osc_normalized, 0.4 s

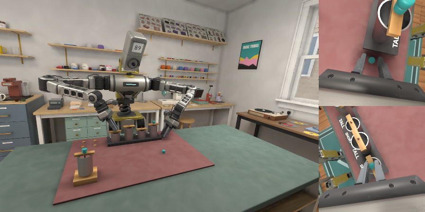R 369 -148 942, 14 48 -87, 96 -27 0, 16. L 384 165 867, 0 -50 -87, -100 1 0, 33. Base. Camera 1201 -246 1269, -89 40 -22, 40 92 6

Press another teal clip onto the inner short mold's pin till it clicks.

[0.000, 0.000, 0.000, 0.000, 0.000, 0.000, 1.00, 0.000, 0.000, 0.000, 0.000, 0.000, 0.000, 0.99, 0.000, 0.000, 0.000]
